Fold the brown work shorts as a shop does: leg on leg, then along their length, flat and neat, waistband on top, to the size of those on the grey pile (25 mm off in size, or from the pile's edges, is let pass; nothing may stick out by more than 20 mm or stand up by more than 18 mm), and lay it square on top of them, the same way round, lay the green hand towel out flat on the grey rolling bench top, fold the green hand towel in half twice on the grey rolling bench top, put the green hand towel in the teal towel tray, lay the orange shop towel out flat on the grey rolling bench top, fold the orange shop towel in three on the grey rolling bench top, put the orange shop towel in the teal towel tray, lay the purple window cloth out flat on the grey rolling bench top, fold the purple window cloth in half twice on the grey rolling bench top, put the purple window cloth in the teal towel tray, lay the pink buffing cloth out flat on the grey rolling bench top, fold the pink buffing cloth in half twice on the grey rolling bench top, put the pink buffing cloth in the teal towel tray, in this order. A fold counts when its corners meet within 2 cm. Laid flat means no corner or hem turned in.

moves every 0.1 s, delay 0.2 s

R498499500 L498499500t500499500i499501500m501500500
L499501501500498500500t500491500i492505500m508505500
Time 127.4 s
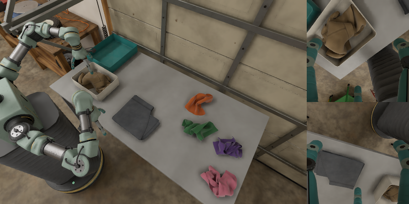C557 R422719358500600500433500575142t500418647i571541647m429541647e430689295 L386708461500600500567500425142t500582647i571459647m429459647e318658481

L501504503500496501500t500488500i490506500m510506500
L503510506501493502500t500489500i490506500m510506500
L506516509502489503500t500492500i491505500m509505500
L508520511502486504500t500494500i490505500m510506500
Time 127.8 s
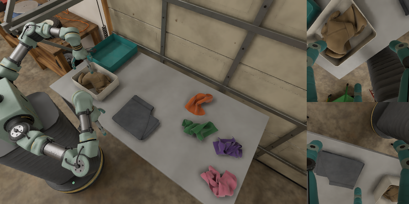C557 R422720358500600500433500575142t500418647i571541647m429541647e430689295 L387710462499600500570501428125t500571647i561465647m439465647e320659480

L509522512502484504500t500495500i490505500m510506500
L509523513502483504500t500495500i490505500m510505500
L509525513502483504500t500493500i490506500m510506500
R498498500 L509525513502482504500t500492500i490506500m510506500
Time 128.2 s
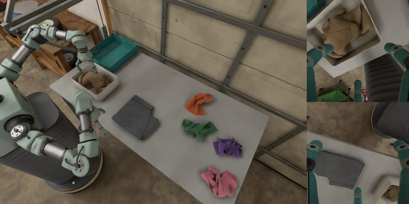C557 R422720358500600500433500575142t500418647i571541647m429541647e430689295 L390718466493600502582507443103t500563647i550471647m450471647e325663479

L508526513502482504500t500492500i490506500m510506500
L509525513503483504500t500492500i496503500m504502500
L509525514503483505500t500491500i496503500m504502500
L510525515502483505500t500491500i497502500m503502500
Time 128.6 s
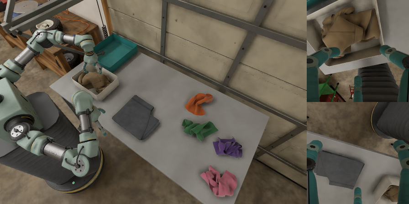C557 R422719358500600500433500575142t500418647i571541647m429541647e430689295 L394728471487599502592513463080t500554647i539477647m461477647e331669477

L510526515502482504500t500498500i498501500m502501500
L510527516502483504500t500491498i485508496m515509496
L510527516503483504500t500496500i499501500m501501500
L509525516502484504500t500488498i488507497m512507497
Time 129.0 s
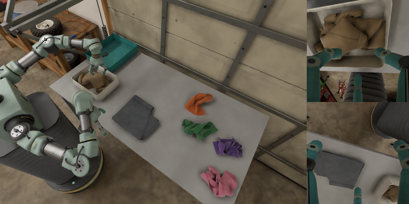C557 R422719358500600500433500575142t500418647i571541647m429541647e430689295 L398738477480598501597520485068t500546647i535480646m465480646e339676472

L508524515502484504500t500499500i506497501m494496501
L505520513502487504500i505497501m495497501
L503514508502490503500t500504501e533535454
L501505503502494500500e525528461
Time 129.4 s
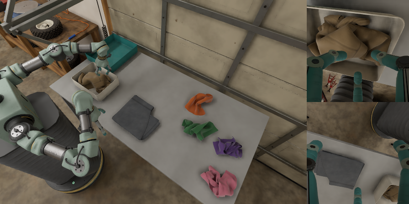C557 R422719358500600500433500575142t500418647i571541647m429541647e430689295 L402747482474597498597526504060t500539646i532481646m468481646e349687462

L499500499
hold
hold
hold
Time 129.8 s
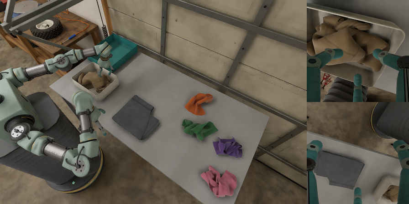C557 R422720358500600500433500575142t500418647i571541647m429541647e430689295 L403749483474597498596526510067t500542647i536480647m465479647e355694452

L495499499500500500500
L495499498
L495500498
L493504499e495498510
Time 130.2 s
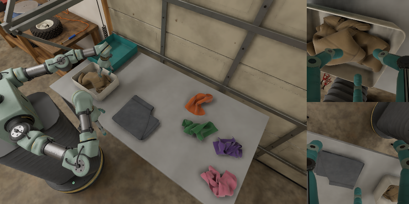C557 R422719358500600500433500575142t500418647i571541647m429541647e430689295 L403749484474597498596526510067t500542647i536480647m465479647e355694452

L491511499
L489518499500500500500
L488524498
L487530496
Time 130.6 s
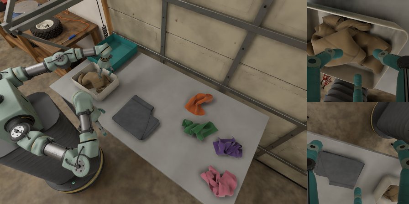C557 R422719358500600500434500575142t500418647i571541647m429541647e430689295 L402752483473596498596527510067t500542647i536480647m465479647e353692456

L487534495
L487533495
L488530495
L490523496500500500500
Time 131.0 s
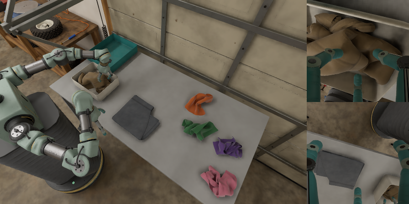C557 R422719358500600500433500575142t500418647i571541647m429541647e430689295 L398765482473596498596527510067t500542647i536480647m465479647e346695467

L492516497
L495508498
hold
hold
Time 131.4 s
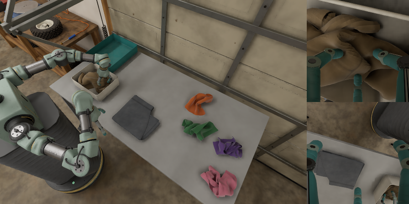C557 R422719358500600500433500575142t500418647i571541647m429541647e430689295 L396772481473596498596527510067t500542647i536480647m465479647e344699470

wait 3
L496498500
L495498500
hold
L497498499
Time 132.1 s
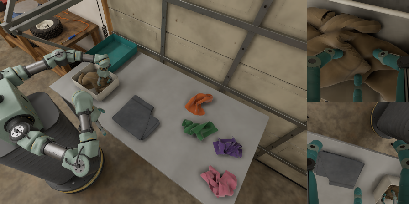C557 R422719358500600500433500575142t500418647i571541647m429541647e430689295 L396772481473596498596527510067t500542647i536479647m464479647e343699470

hold
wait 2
Lt500495500i496502500m505503500
hold
Lt500495500i495502500
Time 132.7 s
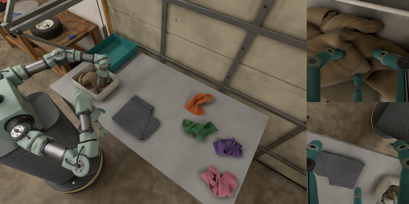C557 R422719358500600500433500575142t500418647i571541647m429541647e430689295 L395772481473596498596527510065t500541647i535480647m465480647e343698470

Lt500495500i495503500m505503500
Lt500495500i495503500m505503500
Lt500495500i495503500
Lt500495500i495503500m505503500
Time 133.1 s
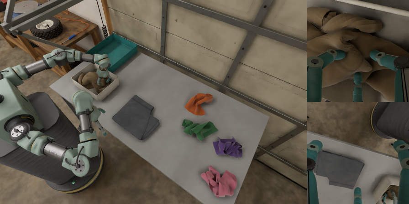C557 R422719358500600500433500575142t500418647i571541647m429541647e430689295 L395772481473596498596527510052t500534647i530483647m471483647e343698470

Lt500495500i495503500m505503500
Lt500495500i495503500m505503500
Lt500495500i495503500m505503500
Lt500495500i494503499m505503499
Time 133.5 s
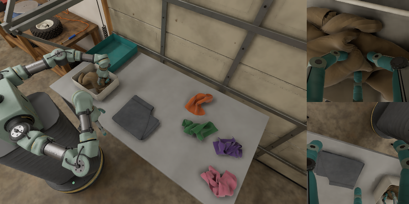C557 R422719358500600500433500575142t500418647i571541647m429541647e430689295 L395772481473596498596527510041t500528647i526486647m476486647e343698470

Lt500495500i494503499m506503499
Lt500495500i494503499m506503499
Lt500495500
Lt500495500i495502500m504502500
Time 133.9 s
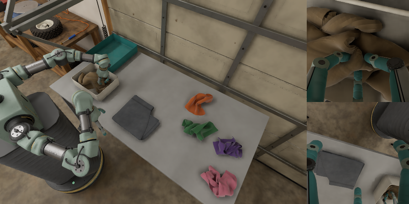C557 R422719358500600500433500575142t500418647i571541647m429541647e430689295 L395772481473596498596527510029t500522647i521488647m481489647e343698470

Lt500495500i495502500m504502500
Lt500495500i495503500m505502500
Lt500495500i494503500m505503500
Lt500495500i494503500m505503500
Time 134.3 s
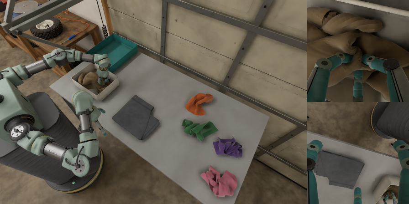C557 R422719358500600500433500575142t500418647i571541647m429541647e430689295 L395772481473596498596527510020t500516647i517490647m484491647e343698470

Lt500495500i493504499m506503499
Lt500494500i493504499m507503499
Lt500494499i492505498m507503499
Lt500493499i492505498m507504499
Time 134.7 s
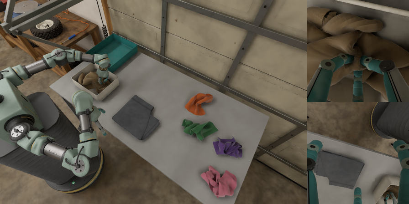C557 R422719358500600500433500575142t500418647i571541647m429541647e430689295 L395772481473596498596527510012t500511647i514492649m488493648e343698470

Li496503498m508505498
Lt500495498i492505496m507505496
Lt500481489i474515483m524515483
Lt500470478i462522466m537522466
Lt500465472i457525456m542525456
